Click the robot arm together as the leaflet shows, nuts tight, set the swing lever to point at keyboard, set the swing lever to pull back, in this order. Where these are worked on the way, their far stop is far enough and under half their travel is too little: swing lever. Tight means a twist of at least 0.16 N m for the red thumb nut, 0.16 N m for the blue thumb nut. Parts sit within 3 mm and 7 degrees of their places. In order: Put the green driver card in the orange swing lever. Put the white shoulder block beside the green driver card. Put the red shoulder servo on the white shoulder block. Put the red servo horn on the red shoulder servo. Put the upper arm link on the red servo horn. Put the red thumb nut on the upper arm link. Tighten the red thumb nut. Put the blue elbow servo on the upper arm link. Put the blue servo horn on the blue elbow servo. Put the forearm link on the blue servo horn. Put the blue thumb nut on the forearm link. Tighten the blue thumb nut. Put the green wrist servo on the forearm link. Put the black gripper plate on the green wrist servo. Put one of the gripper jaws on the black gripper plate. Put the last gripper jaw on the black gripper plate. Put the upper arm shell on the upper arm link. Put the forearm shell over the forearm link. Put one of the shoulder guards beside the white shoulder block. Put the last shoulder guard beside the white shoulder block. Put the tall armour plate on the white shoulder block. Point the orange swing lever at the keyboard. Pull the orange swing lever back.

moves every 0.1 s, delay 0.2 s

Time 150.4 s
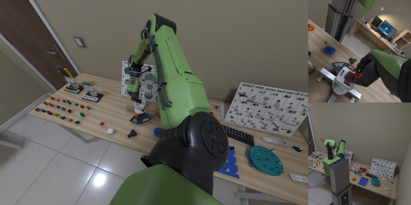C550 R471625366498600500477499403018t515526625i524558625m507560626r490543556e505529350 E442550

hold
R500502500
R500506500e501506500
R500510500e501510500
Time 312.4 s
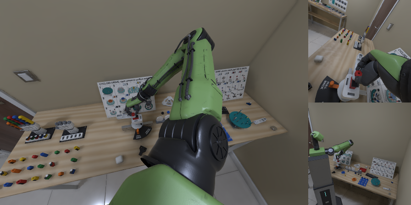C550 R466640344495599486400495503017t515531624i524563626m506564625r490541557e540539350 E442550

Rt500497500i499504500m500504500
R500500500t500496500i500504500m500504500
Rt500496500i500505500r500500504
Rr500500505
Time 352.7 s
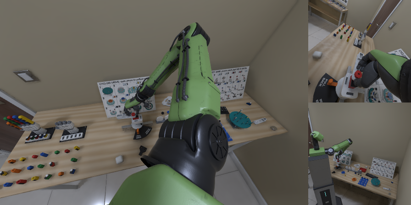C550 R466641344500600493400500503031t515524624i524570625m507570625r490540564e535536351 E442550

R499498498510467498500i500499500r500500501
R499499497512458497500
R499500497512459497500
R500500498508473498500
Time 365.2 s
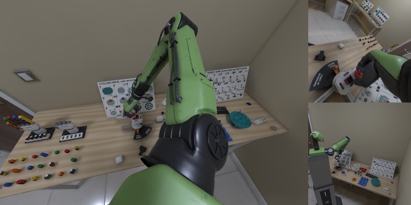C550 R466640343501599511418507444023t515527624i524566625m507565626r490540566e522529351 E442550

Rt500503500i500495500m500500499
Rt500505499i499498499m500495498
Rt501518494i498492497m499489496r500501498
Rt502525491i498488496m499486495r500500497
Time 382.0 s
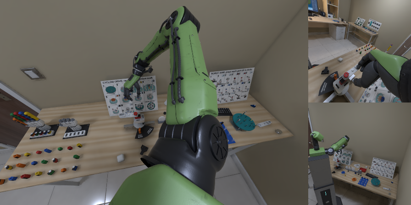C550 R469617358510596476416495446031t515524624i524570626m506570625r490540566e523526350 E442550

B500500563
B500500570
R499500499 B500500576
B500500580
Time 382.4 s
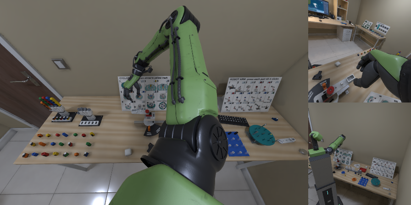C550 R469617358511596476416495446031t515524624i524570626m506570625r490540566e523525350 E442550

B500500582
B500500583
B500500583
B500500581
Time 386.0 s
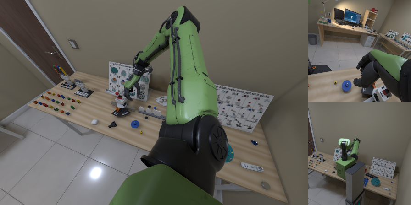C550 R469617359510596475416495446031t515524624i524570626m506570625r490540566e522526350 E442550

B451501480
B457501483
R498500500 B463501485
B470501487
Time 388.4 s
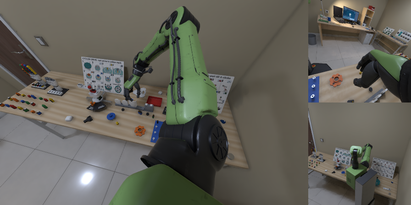C550 R470618358511596476416496446031t515524624i524570626m506570625r490540566e523526350 E442550

R499525500e500523500
R499524500e500523500
R499523500e500523500
R499524500e500523500
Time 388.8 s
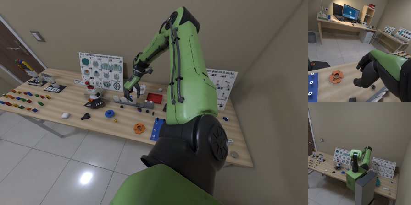C550 R470618358511597476416496446031t515524624i524570626m506570625r490540566e523526350 E442550

R499524500e500523500
R499523500e500523500
R499523501e500523500
R499524501e500523500
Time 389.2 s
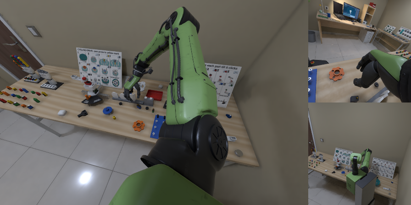C550 R470618358511597476416496446031t515524624i524570626m506570625r490540566e523526350 E442550

R499524500e500523500
R499524500e500523500
R499523500e500523500
R499521500e500522500
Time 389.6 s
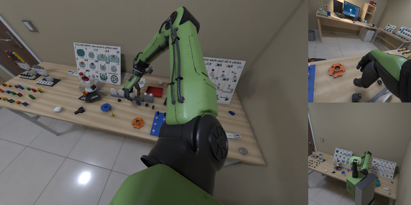C550 R470618358511597476416496446031t515524624i524570626m506570625r490540566e523526350 E442550

R499516500e501520500
R500510500e500513500
R500504500
hold
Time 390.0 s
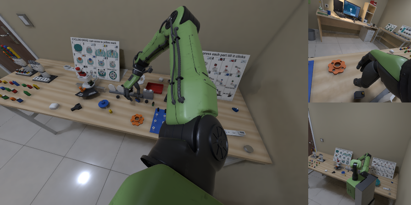C550 R469617358511596475416495446031t515524624i524570626m506570625r490540566e523525350 E442550

hold
hold
hold
R502500505502494502500
R504499511505488505500
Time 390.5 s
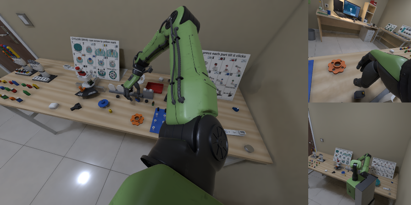C550 R469617358511596476416496446031t515524624i524570626m506570625r490540566e523526350 E442550

R504498513506486506500
R503498513506486506500
R503499512506486506500
R503500512506486506500
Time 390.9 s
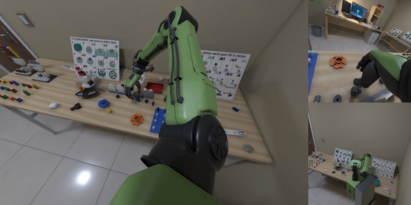C550 R471616363507598483426494433031t515524624i524570626m506570625r490540566e520526350 E442550

R502504510507487507500
R502509508507490507500
R502514505506494506500
R501516502505498504500
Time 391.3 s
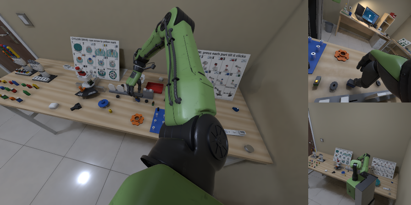C550 R472617368500600494441495420031t515524624i524570626m506570625r490540566e519527350 E442550

R500511499503500502500
hold
hold
hold
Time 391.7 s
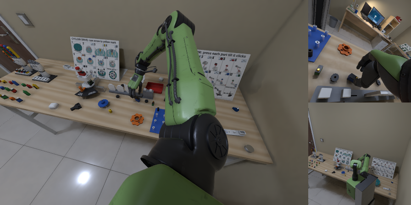C550 R472622369495600499444497418031t515524624i524570626m506570625r490540566e520528350 E442550

hold
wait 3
R500505500502500502500
R500511500504500504500
R500514500505500504500
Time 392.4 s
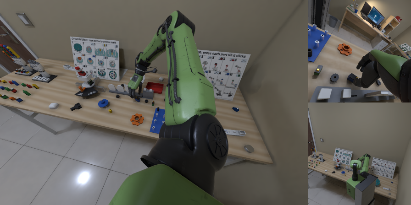C550 R472623369494600500443497418031t515524624i524570626m506570625r490540566e520528351 E442550

R500513500505500504500
R500513499505500504500
R501513499505500504500
hold
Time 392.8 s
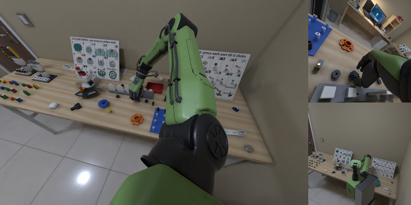C550 R472629369488599507444499417031t515524624i524570626m506570625r490540566e524530351 E442550

R500503500501500501500
hold
Rt500504500i500494500m500495500
hold
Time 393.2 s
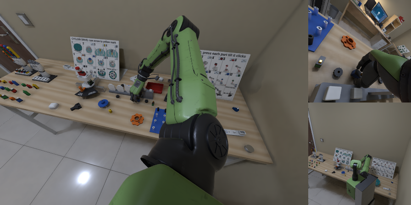C550 R472631369486598510444501417031t515524624i524570626m506570625r490540566e525531351 E442550

Rt499504500i500494499m500495500
Rt499504500i500494499m500495500
Ri500495500m500495500
Rt500504500m500495500
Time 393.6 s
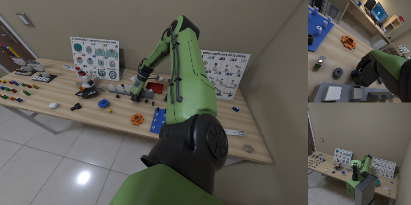C550 R472631369486598510443501418019t515529624i524562625m506563625r490540566e525531351 E442550

Rt500504500i500496500m500495500
Rt500501500i500499500m500499500
Rt501505499i499497499m500498499r500500499
Rt501510497i499496498m499496498r500500497
Rt501512496i499495498m499495497
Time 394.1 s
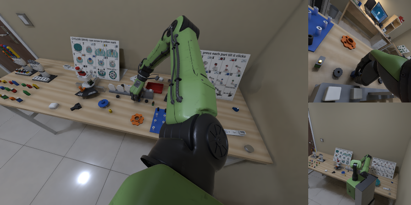C550 R472631369486598510443501418015t515530625i524559626m507560626r490540566e525531351 E442550

Rt501512496i499494498m500494497r500500497
Rt501511497i499493498r500500497
Rm500494498r500500497
Rr500500497
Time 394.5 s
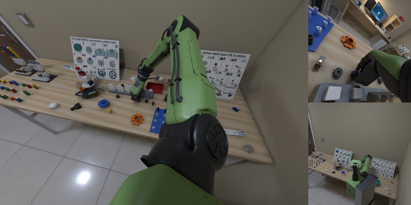C550 R472631369486598510443501418013t515532624i523559625m507559625r490541562e525531351 E442550

R499496500498500499500
R499488501495500497500t501512497r500501497
R498480501493500494500
R498473501491499492500
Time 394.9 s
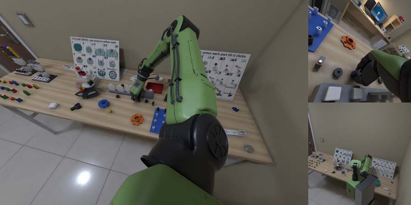C550 R472630369487599509443500418013t515531624i523558625m507559625r490541559e524530351 E442550

R499475501492499493500r500501499
R500486500496500496500
hold
hold
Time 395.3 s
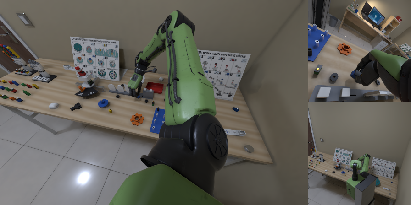C550 R472620369496600498444496417013t515531624i524558625m507559625r490542557e519527350 E442550

R500500500500500500500
R500499500
R500494500e500495500
R500488500e500488500
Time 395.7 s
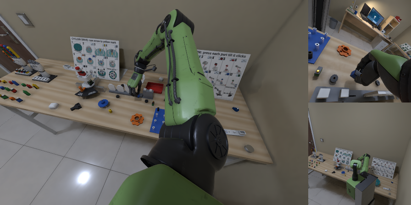C550 R472620369497600497444496417013t515531624i524558625m507559625r490542557e519527350 E442550

R500481499e500481500
R500476499e500477500
R500471499e501475500
R500471500e501475499
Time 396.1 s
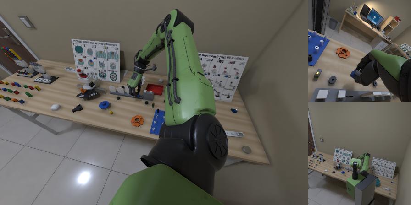C550 R472619369497600497444496417013t515531624i524558625m507559625r490542557e519527350 E442550

R500474500e500476500
R501475499e500477500
R501476499e500477500
R501476499e500477500
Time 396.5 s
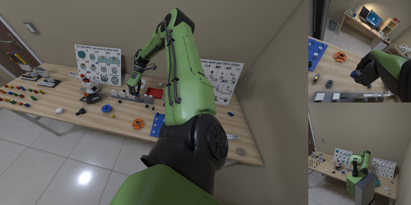C550 R471618369496600497444495417013t515531624i524558625m507559625r490542557e519527350 E442550

R500476499e500477500
R500476499e500477500
R500476499e500477500
R501476499e500477500
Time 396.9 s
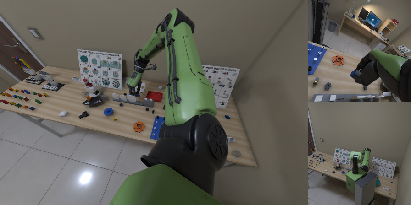C550 R471618369496600497444495417013t515531624i524558625m507559625r490542557e519527350 E442550

R501476499e500477500
R501480499e500478500
R500486499e500482500
R500493500t500512497i499495499r499501499e500491500
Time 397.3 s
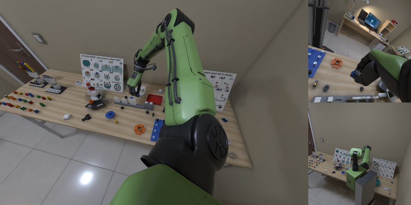C550 R471619369496600497444496417013t515531624i524558625m507559625r490542557e519527350 E442550

hold
hold
hold
hold
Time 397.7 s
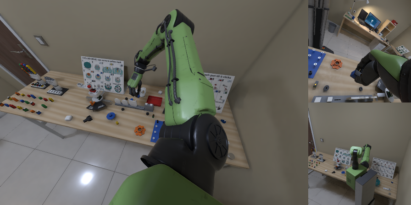C550 R472620369497600498444496418013t515531624i523559626m507559625r489543556e519527350 E442550

hold
R500499499 B500500501
B500500503
hold
B503500504
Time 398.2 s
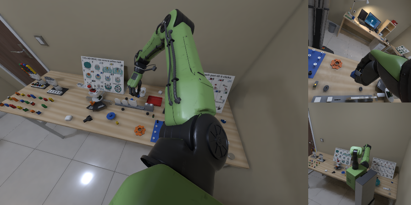C550 R472620369497600497444496417013t515531624i523559626m507559625r489543556e519527350 E442550

B511500507
B522500512
B534501518
B544501524
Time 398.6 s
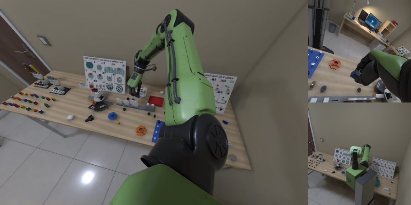C550 R471619369496600498444496417013t515531624i523559626m507559625r489543556e518527351 E442550

R496501501 B553501529
B560502532
B565502536
B568502536
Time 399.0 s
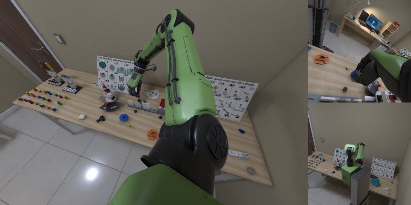C550 R471619369496600497444496418013t515531624i523559626m507559625r489543556e518527350 E442550

B570502537
B569502538
B566502536
B561502533
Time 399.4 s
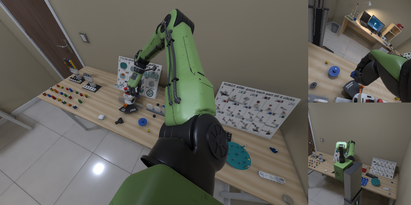C550 R471620369497600497444496417013t515531624i523559626m507559625r489543556e519527350 E442550

B555502530
B546501525
B536501519
B525501513
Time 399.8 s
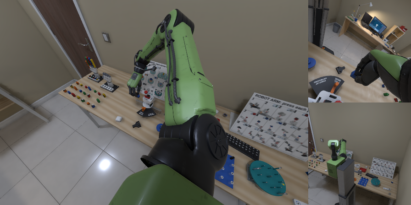C550 R472620369497600497444496417013t514531624i523559626m507559625r489543556e520527350 E442550

B514501507
hold
R503498499
hold
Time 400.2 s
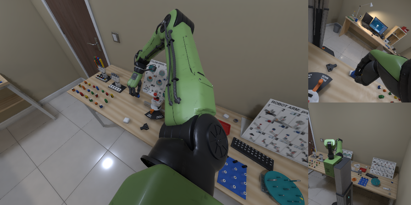C550 R472620369497600497444496417013t514531624i523559626m507559625r489543556e520527350 E442550

hold
hold
R499501500 B500500500
R500505499e500505500
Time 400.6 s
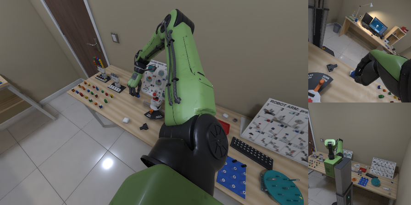C550 R472620369497600497444496417013t514531624i523559626m507559625r489543556e519527350 E442550

R501512499e500513500
R500518500e500519500
R499519501e500520500
R499514501e500515500
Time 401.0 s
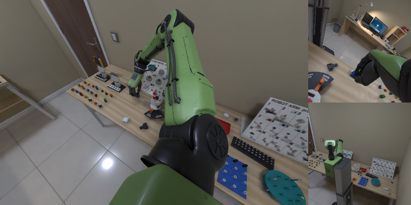C550 R472620369497600497444496417013t514531624i523559626m507559625r489543556e519527350 E442550

hold
hold
hold
hold
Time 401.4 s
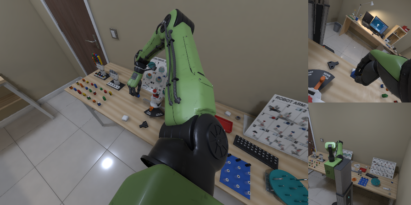C550 R472619369497600498444496418013t514531624i523559626m507559625r489543556e519527350 E442550

hold
R505495512501500501500
R510489525503501503500
R515484535504501504500
R519482538505501504500
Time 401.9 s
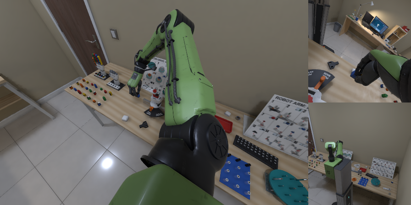C550 R473618373496600498444496418013t515531624i523559626m507559625r489543556e520528351 E442550

R520483535505501504500
R518486528504501504500
R512496518504501503500
R506506509504501502500
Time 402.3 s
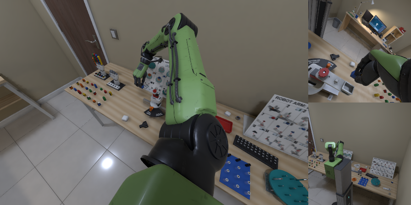C550 R480611387489599505442498418013t515531624i523559626m507559625r489543556e524531351 E442550

R502508504503500501500
hold
hold
hold
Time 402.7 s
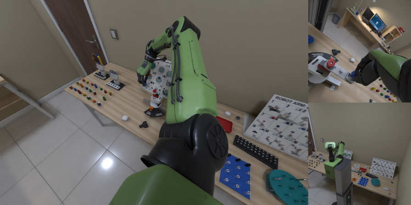C550 R483612391486599509442500419013t515531624i523559626m507559625r489543556e526532351 E442550

R501499499499501500500
R502499499
R501500499
R500500499
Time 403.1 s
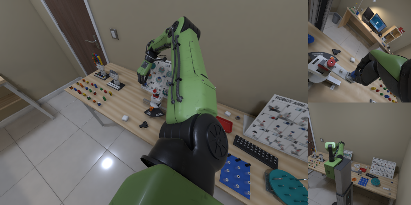C550 R483612391486599509441499419013t515531624i523559626m507559625r489543556e526532351 E442550

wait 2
R500501500
R500506500e501507500
R500511499e501513500
R500511500e501512500
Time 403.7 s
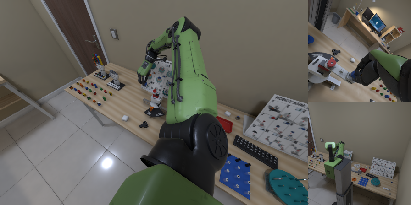C550 R483613391486599509441499419013t514531624i523559626m507559625r489543556e526533351 E442550

Re500506500
R500500500500500500500
hold
hold
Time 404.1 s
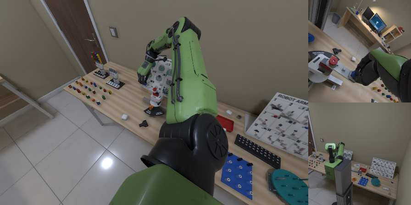C550 R483612391486599509441499419013t514531624i523559626m507559625r489543556e526532351 E442550

hold
R500501499
R500505499e501506500
R500510499e500511500
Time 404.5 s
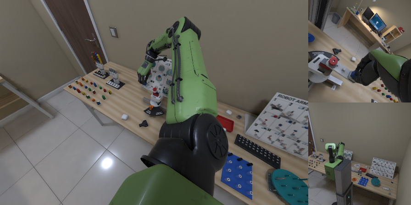C550 R483612391486599509441499419013t514531624i523559626m507559625r489543556e526532351 E442550

R500511500e500512500
R499507500t502511497i500494498e500507500
hold
hold
